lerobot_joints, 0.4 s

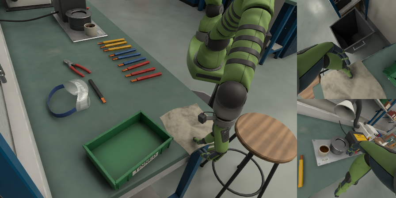R joints -48 37 -24 79 -28 45 41, 681 34 216, 0 0 -100, 100 0 0, 118, tips 15 -28 141, 23 110 144, 6 110 144. L joints 108 16 25 92 -19 49 61, 106 816 7, 35 -35 -87, 62 -61 49, 29, tips 15 -19 147, 23 -62 144, 6 -64 144. Torso joints 398. Camera 251 1271 599, 9 -73 -68, -97 -20 9
{"right_j1.pos": -48.4, "right_j2.pos": 36.6, "right_j3.pos": -23.7, "right_j4.pos": 79.3, "right_j5.pos": -28.1, "right_j6.pos": 45.4, "right_j7.pos": 41.5, "right_grip.pos": 100, "right_thumb_x.pos": 15.1, "right_thumb_y.pos": -27.7, "right_thumb_z.pos": 140.8, "right_index_x.pos": 23.2, "right_index_y.pos": 110.2, "right_index_z.pos": 143.8, "right_middle_x.pos": 6.2, "right_middle_y.pos": 110.4, "right_middle_z.pos": 143.8, "left_j1.pos": 107.6, "left_j2.pos": 16.4, "left_j3.pos": 25.1, "left_j4.pos": 92.2, "left_j5.pos": -18.9, "left_j6.pos": 49.1, "left_j7.pos": 60.5, "left_grip.pos": 25, "left_thumb_x.pos": 15.0, "left_thumb_y.pos": -19.0, "left_thumb_z.pos": 146.6, "left_index_x.pos": 23.1, "left_index_y.pos": -62.0, "left_index_z.pos": 143.8, "left_middle_x.pos": 5.8, "left_middle_y.pos": -64.0, "left_middle_z.pos": 143.6, "t1.pos": 397.8}

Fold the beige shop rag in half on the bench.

{"right_j1.pos": -48.4, "right_j2.pos": 36.6, "right_j3.pos": -23.7, "right_j4.pos": 79.3, "right_j5.pos": -28.1, "right_j6.pos": 45.4, "right_j7.pos": 41.5, "right_grip.pos": 100, "right_thumb_x.pos": 15.1, "right_thumb_y.pos": -27.7, "right_thumb_z.pos": 140.8, "right_index_x.pos": 23.2, "right_index_y.pos": 110.1, "right_index_z.pos": 143.8, "right_middle_x.pos": 6.2, "right_middle_y.pos": 110.4, "right_middle_z.pos": 143.8, "left_j1.pos": 106.0, "left_j2.pos": 14.8, "left_j3.pos": 24.1, "left_j4.pos": 94.2, "left_j5.pos": -20.9, "left_j6.pos": 47.7, "left_j7.pos": 63.1, "left_grip.pos": 17, "left_thumb_x.pos": 15.0, "left_thumb_y.pos": -22.6, "left_thumb_z.pos": 146.6, "left_index_x.pos": 23.2, "left_index_y.pos": -57.9, "left_index_z.pos": 143.8, "left_middle_x.pos": 6.8, "left_middle_y.pos": -60.7, "left_middle_z.pos": 143.6, "t1.pos": 397.8}
